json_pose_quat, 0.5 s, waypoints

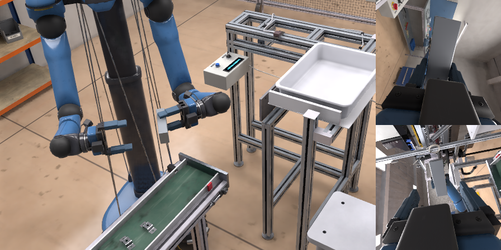R 578 30 333, 0 100 0, 0 0 -100, 94. L 533 161 332, 26 -97 0, 0 0 100, 50. Camera 1808 184 1276, -79 4 -61, 13 99 -11
{"right": {"position": [0.578, 0.030, 0.333], "rotation": [0.707, -0.707, 0.000, -0.001], "gripper": 0.094}, "left": {"position": [0.533, 0.161, 0.332], "rotation": [0.700, 0.702, 0.092, 0.092], "gripper": 0.050}}

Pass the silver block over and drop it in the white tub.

{"right": {"position": [0.578, 0.029, 0.333]}, "left": {"position": [0.615, 0.269, 0.307], "rotation": [0.543, 0.797, 0.188, 0.188], "gripper": 0.041}}
